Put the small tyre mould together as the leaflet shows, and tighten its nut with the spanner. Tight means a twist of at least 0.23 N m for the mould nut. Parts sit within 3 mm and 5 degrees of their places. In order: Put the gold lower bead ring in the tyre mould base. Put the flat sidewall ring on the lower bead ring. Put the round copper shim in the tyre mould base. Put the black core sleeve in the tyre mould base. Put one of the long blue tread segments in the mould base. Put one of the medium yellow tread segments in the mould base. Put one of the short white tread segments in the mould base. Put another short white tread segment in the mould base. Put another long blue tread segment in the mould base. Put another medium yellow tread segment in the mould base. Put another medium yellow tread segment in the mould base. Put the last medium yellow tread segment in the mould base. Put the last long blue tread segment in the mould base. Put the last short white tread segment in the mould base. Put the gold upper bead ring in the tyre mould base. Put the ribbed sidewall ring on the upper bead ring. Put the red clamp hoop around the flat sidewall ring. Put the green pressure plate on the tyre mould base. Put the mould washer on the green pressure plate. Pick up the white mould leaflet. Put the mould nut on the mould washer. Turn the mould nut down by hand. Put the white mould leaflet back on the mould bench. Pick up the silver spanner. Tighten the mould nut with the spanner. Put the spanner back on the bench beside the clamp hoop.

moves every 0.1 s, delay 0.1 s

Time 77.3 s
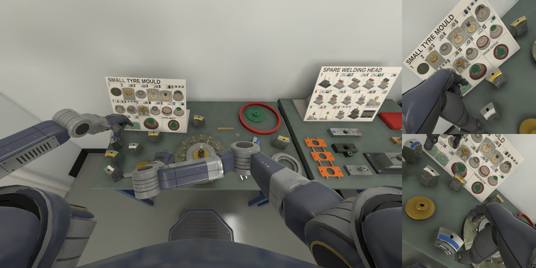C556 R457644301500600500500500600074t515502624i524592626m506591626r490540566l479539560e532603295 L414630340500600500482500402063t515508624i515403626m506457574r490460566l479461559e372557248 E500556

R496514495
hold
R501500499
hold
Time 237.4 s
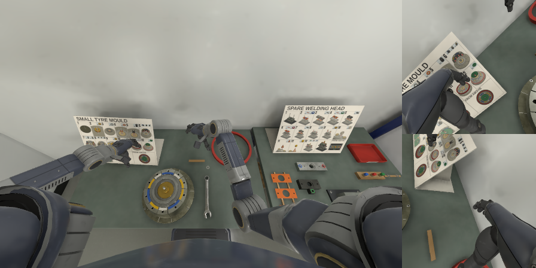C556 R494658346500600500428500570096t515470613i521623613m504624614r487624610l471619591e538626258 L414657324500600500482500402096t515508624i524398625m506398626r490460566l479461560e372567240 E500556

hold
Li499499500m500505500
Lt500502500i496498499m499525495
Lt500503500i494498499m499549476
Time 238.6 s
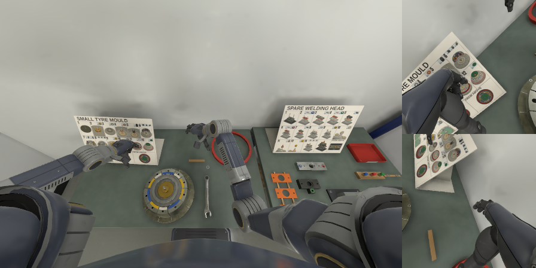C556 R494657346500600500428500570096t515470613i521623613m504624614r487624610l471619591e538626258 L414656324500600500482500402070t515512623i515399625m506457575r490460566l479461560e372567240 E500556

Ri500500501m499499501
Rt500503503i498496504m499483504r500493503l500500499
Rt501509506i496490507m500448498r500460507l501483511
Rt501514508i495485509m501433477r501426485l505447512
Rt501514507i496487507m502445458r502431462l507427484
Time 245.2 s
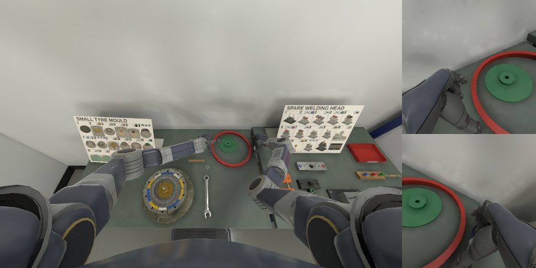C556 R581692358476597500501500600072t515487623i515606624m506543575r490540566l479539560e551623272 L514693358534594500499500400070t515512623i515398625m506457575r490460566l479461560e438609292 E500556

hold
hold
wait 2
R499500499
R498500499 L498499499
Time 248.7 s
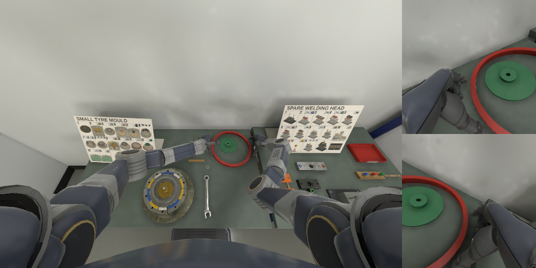C556 R580696358476597500501500600072t515487623i515606624m506543575r490540566l479539560e552622273 L514696359534594500499500400071t515512623i515397625m506457575r490460566l479461560e441609292 E500556

R498508499 L501509499
R498507499 L500507498
R498504498 L500504498
hold
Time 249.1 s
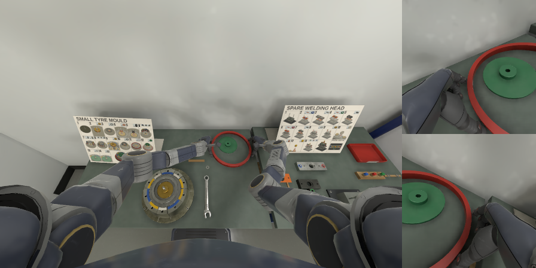C556 R579700359475597500501500600072t515487623i515606624m506543575r490540566l479539560e553622274 L515700359534594500499500400071t515512623i515397625m506457575r490460566l479461560e445610291 E500556

L499499499
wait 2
L499499499
hold
R498499499t500505501i500496501 L501499499t500489502i500505501
R495499499500501502500 L504499499500499500500
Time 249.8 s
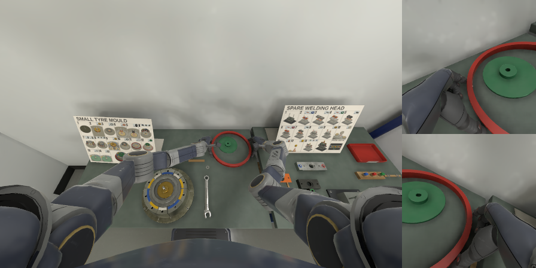C556 R579701358476597500501500600072t515488623i515605624m506543575r490540566l479539560e553622274 L515701359534594500499500400070t515512623i515397625m506457575r490460566l479461560e446610291 E500556

R493499499500502503500t500505501i500491501 L507499498500497500500i500504500
R491500499500503503500t501508501i500492501 L509499498500497499500t501494500i500500499
R489500499500503504500i501492501 L511500497500498499500
R488500499500502505500i502491501 L513499496500498499500t506493501
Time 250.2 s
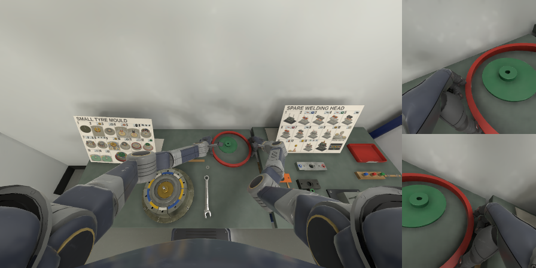C556 R577700359472596502506500600066t507492623i512601624m506543575r490540566l479539560e552622273 L517701360533594501504500400061t508505623i513403626m506457575r490460566l479461560e449610292 E500556

R486501499500502505500t508509502 L515500497500498499500t507492501
R485501500500502504500i504489502 L517500497501498499500
R484502500500501504500i504488502 L517500497501499498500i504496499
R484502500
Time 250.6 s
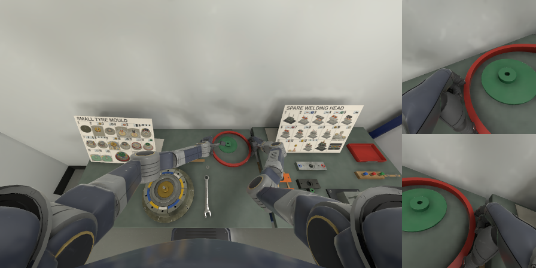C556 R576700359469595503510500600064t501494622i511602623m506543575r490540566l479539560e552622274 L518701360532595502509499400060t501504622i511402625m506457575r490460566l479461560e452610292 E500556

R485502500501499503500
L515500497
Ri504486503 Lt515495503i504501501m500500499
R485499500 L515498497t515491503i504506502m500500498r500500498l500500498
R485495500t515502503 L515494497t515486504i504510503m500500497r500500497
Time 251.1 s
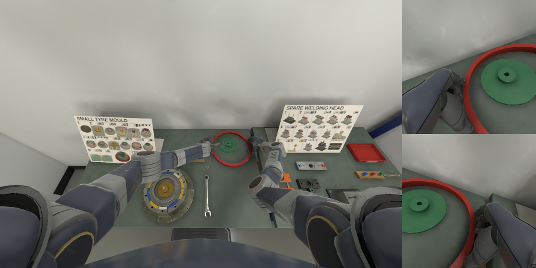C556 R576700359468595503511501599064t499494622i511602622m506543575r490540566l479539560e551623273 L518701360532595502509499400061t499503622i511400625m506457574r490460566l479461560e452610292 E500556

R485488500t516502503 L514487497m500500497l501500497
R485479500t516502503i505491503 L514477496m500500497r500500497e493495505
R486472498t515508504i504488503m500500499l500500499 L514468495m500500497r500500497l501500498e489493507
R486469497t515513504i504483503m500500497r500500497l500500497 L514463494m500500497r500500497l500500498e488494507
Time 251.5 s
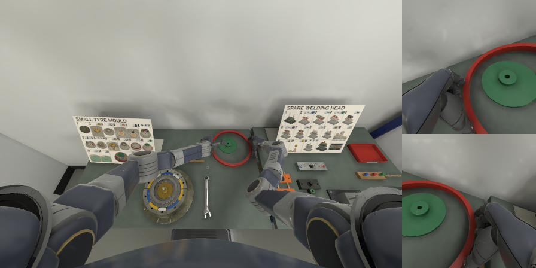C556 R575695358468595504512500599065t499493621i511602623m506543575r490540566l479539560e548624267 L518697359532595503510499401058t498502622i511400625m506457570r490460562l479461556e446609291 E500556

R486470497t515514504i505480503l501500497 L514464493e491494506
R486470499i505480504m500500497r500500497 L515465494m500500497r500500497l500500498e493493507
R486471500m500500497r500500497l501501498 L515466495
R486471501m500500497l501500498 L514466496m500500497r500499497l500499498
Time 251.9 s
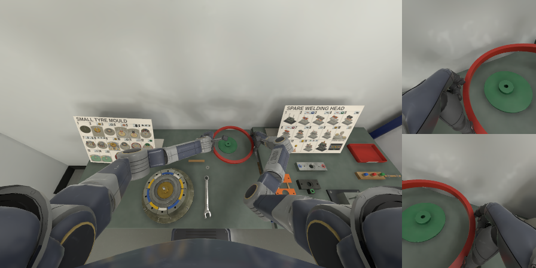C556 R575684358468595504512499599063t499495622i511602623m506544572r490540563l479539557e548625266 L518686359532595503510500401058t497501622i511400625m506456567r491460560l479461554e441608293 E500556

R486469501m500500497r500500497l500500498 L514465495
R485468500m500500497r500500497l500500498 L514465494m500499498l500499499
R485469499e495498505 L513465494r499499499l500499499e498490509
R485469500m500500497r500501498l500501498 L513465494e499489510
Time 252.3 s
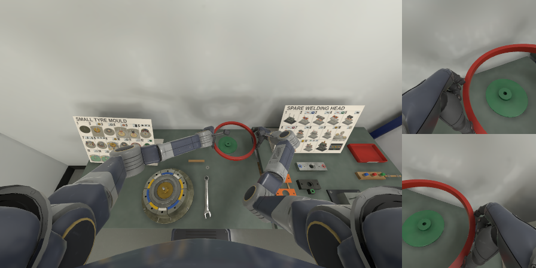C556 R575673357468595504512500599062t499495622i511602623m506544568r490540560l479540554e547625265 L518674359532595503510500401058t497501622i511400625m506456564r491459557l479459552e436606294 E500556

R484469501 L512466494e499490509
R481469501m500500497r500501498 L509466494m500499499r500498499l500499499
R474472500 L502470495
R464477499500498502500m500501498r499501499l500501499 L492475497500505498500
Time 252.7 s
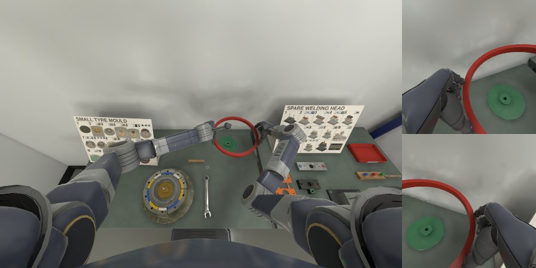C556 R574661357468594504512500599062t499495622i511602623m506544564r490541557l479541552e546624266 L517662359532595503510500401059t497501622i511400625m506455563r490458556l478458551e432603296 E500556

R452484499500500502500 L481481499500506498500e477493498
R441490499501501501500 L470487500501507497500e469494493
R435493497501501501500r500502499 L463492500501507497500e466495489
R433494496501501502500 L462494498500507497500e466494487
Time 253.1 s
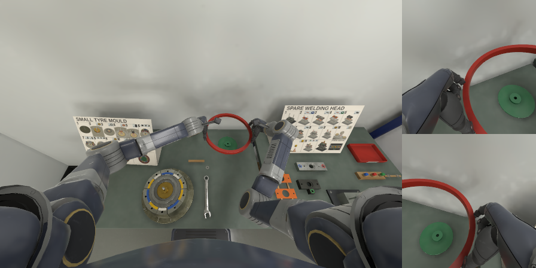C556 R558656357468595505518501598062t499496622i511602623m506545562r490542556l478541551e542627257 L501656362532595502505500400059t497501622i511400625m506455563r490457556l478458551e416601292 E500556

R434494492501502502500 L463493494500507497500e467492485
R436494485501502502500 L466493488500507498500e468492482
R440494479502501502500 L469494481500507498500e469492479
R443493473502501503500 L472494474500507498500e470491476
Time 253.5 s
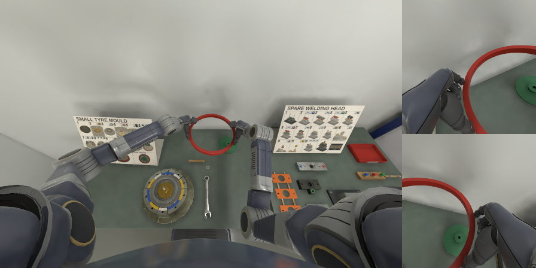C556 R539656353469595507524501597062t499496622i511601623m506545562r490543556l478542551e543628248 L483656361532595499498500400059t497501622i511400625m506455563r490457556l478458551e404598285 E500556

R445493468502502503500 L475494470500507498500e471488475
R448493464502503502500 L478494468500508497500e473485476
R451492462502504502500 L481495467500509497500e475483477
R453492461501504503500 L484495465500509498500e477482477
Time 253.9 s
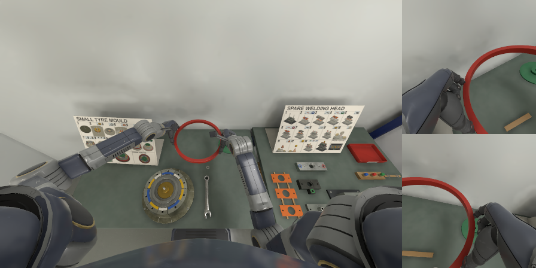C556 R521657340470595509531500595061t499496622i511600624m506545562r490543556l478542551e552629237 L465656352532595497491500400058t497500622i511400625m506455563r490457556l478458551e390594272 E500556

R455493460501503503500 L486495463500508498500e479480477
R458492458502503503500 L489495461499507497500
R459492456502503504500 L490495459499507497500
R460492455501502504500 L491495458500508497500
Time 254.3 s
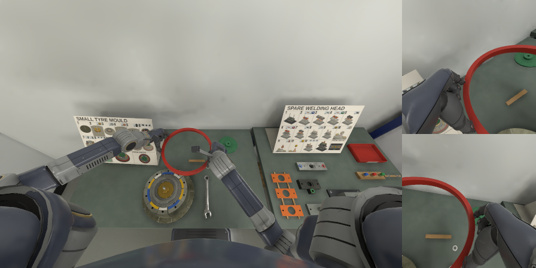C556 R505656320472595513540500592061t498496622i511600624m506545562r490543556l478542551e563628232 L451656336532595494481500402058t498500622i511399625m506455563r490457556l478458551e378582256 E500556

R461492456501502503500 L491495458500508497500
R461492456502503503500 L492495458499507498500
R461493456501503503500 L492496457499507498500e491467484
R462493457501502503500 L492496457499507497500e495480473
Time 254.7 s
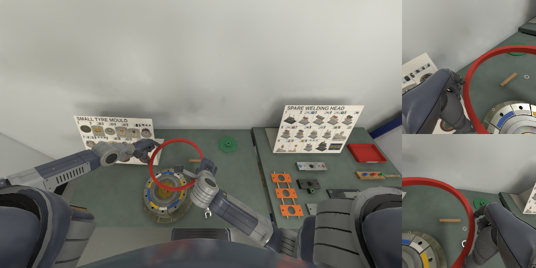C556 R495656303472595515546499589061t498496622i511600624m506545562r490543556l478542551e564628235 L441656323531595492474500403058t498500622i510399625m506455563r490457556l478458551e373570249 E500556

R462493459502502504500 L492498459499507498500e499497460
R465496461501503504500 L495500460499507498500e504508455
R470502468501502503500 L499506465499506497500e507513462
R476512479 L505516474499505497500e509521476
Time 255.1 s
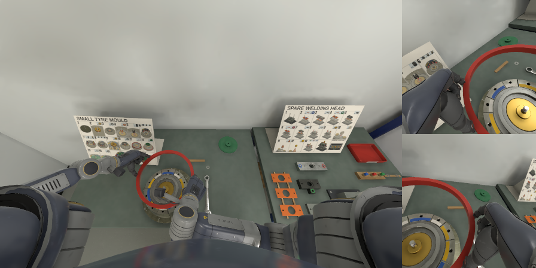C556 R483657284473595517552500585061t498496622i511600624m506545562r490543556l478542551e558629240 L431656308530595490468500405058t498500622i510399625m506455563r490457556l478458551e373567232 E500556

R483523490501499503500 L510527483
R487532498 L514536489498503498500
R489535502 L516540492
R490533503 L516538493
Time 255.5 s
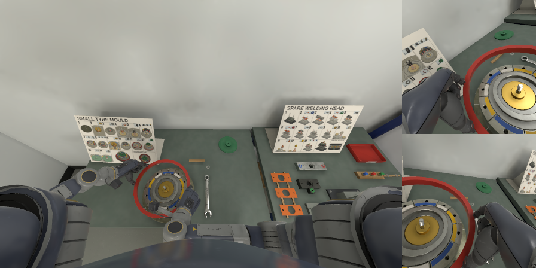C556 R479670278475595517554499584061t498496622i511600624m506545562r490543556l478542551e556629242 L428669303530595490466501406058t498500622i511399625m506455563r490457556l478458551e378578225 E500556

R490528502 L516533492
R489523502 L516528492e513525503
R489515502 L516520493e509517504
L516508494
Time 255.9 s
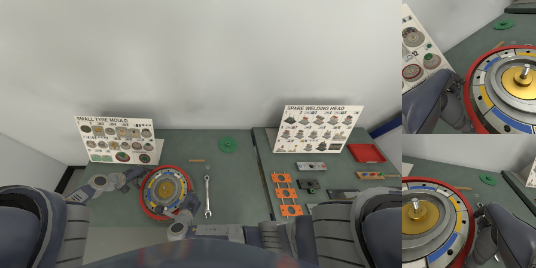C556 R479686278474595517553499585061t498496622i511600624m506545562r490543556l478542551e556629242 L428685302530595489466500406058t498500623i511399625m506455563r490457556l478458551e384592224 E500556

R489494503
hold
hold
R490496503500499504500 L517502494497503498500
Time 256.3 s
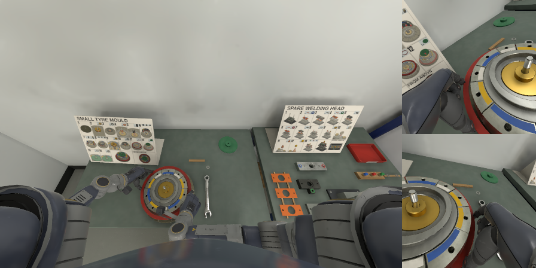C556 R480689278474595517553499585061t498496622i511600624m506545562r490543556l478542551e555629242 L428688302530595489466500406058t498500623i511399625m506455563r490457556l478458551e385594224 E500556

R491500504498499505500 L519506495496503498500
R492501504 L519507495496502498500
R490500504499498504500 L518507494
R489501503 L517506494
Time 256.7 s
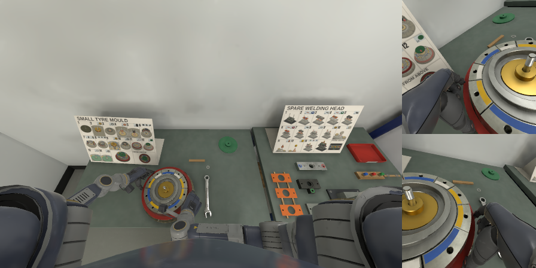C556 R480692278473595514553502584061t498496622i511600624m506545562r490543556l478542551e556629241 L429691302529595486465496406058t498500623i511399625m506455563r490457556l478458551e385595228 E500556

R489501503 L516506494
R488500503 L516505494
R488500503 L516505494
R489500503
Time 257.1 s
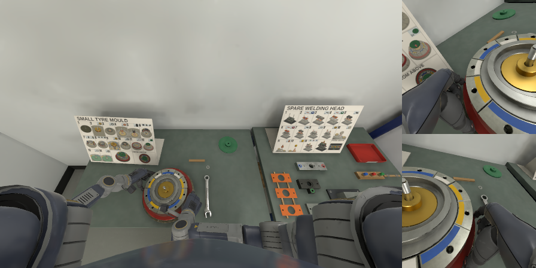C556 R480695278473595513553504585061t498496622i511600624m506545562r490543556l478542551e556629241 L429695302529595485466496406058t498500623i511400625m506455563r490457556l478458551e387598228 E500556

hold
hold
hold
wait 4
Re494500506
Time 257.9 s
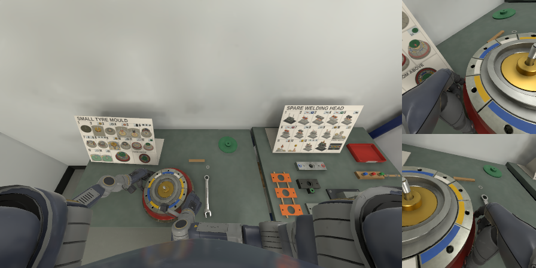C556 R480695278472595513553504585061t498496622i511600624m506545562r490543556l478542551e556629242 L428695303529595485466496406058t499500623i511400625m506455563r490457556l478458551e387598229 E500556

hold
hold
L517501494
Re494501511
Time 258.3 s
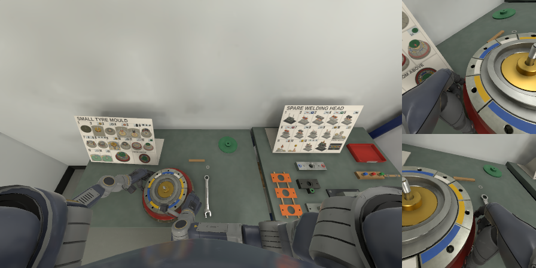C556 R480695278472595513553504585061t498497622i511600624m506545562r490543556l478542551e555629242 L428696303529595485466496406058t499500623i511400625m506455563r490457556l478458551e387598229 E500556

hold
Re495500514
hold
Re495499519 L517501494499503497500
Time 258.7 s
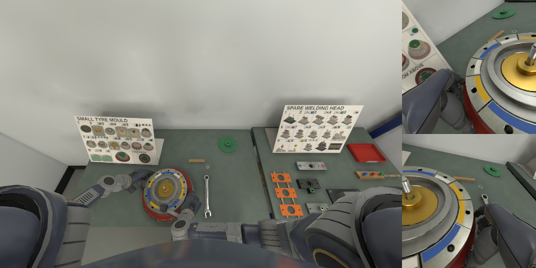C556 R479695278472595513553504585060t498498622i511602623m506545562r490543556l478542551e555629243 L428695303529595485466496406058t499500622i511400625m506455563r490457556l478458551e386598229 E500556

Re494498525
Re494497530
Re493496535
Re491494538
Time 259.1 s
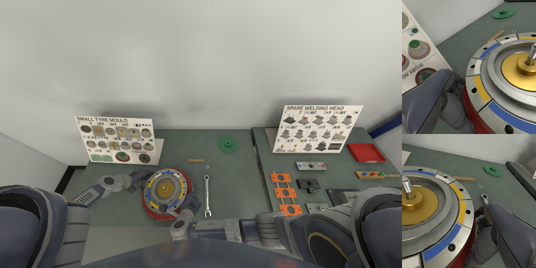C556 R479695278472595513554504584060t497498622i510602623m506545562r490543556l478542551e554629253 L428696303528595485466496406058t498500622i511400625m506455563r490457556l478458551e386598229 E500556

Re489492539
Re486490538
Re488492527
hold
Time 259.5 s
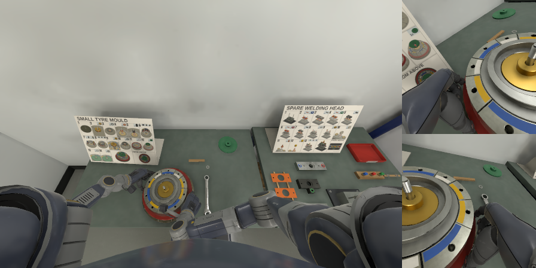C556 R479695278472595513553504584060t497498622i511602623m506545562r490543556l478542551e551626264 L428695303529595485466496406058t498500622i511400625m506455563r490457556l478458551e387598229 E500556

hold
R497500503502496503500t516509504 L510501497499505497500
R503500500502494503500t516505504i505485504m500500502r500499502l500500501 L504501500499507497500t515494503i504507502m500501502r500501502l500501501
R507500497501494502500t514497503i504496503m500499507r500498506l501497503 L500501503499507498500t513503502i504500501m500502507r500503504l501501502
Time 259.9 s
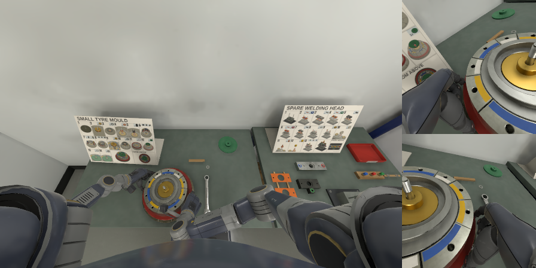C556 R480695278471595513552504585060t499498622i511601623m506545562r490543556l478542551e552625267 L428695303529594484464496407058t501500623i511400625m506455563r490457556l478458551e387599229 E500556

R509498496501494501500t512492500i504505500m500500508l501498505 L496499504499506499500t511510500i504494499m500501506r500501506l501502507
R509491496t509491499i503508499m500501507r500499507l500499504 L495487503500504499500t509511499i503491498m500501508r500501505l500502505e493492506
R508482496500498500500t505493498m500500506l500500503 L495475502t505509498i501492497m500500506l500501503
R507477498499498499500t501497499i500503499r500499503 L496469504501500502500t501503499i500497499r500500502l500500502
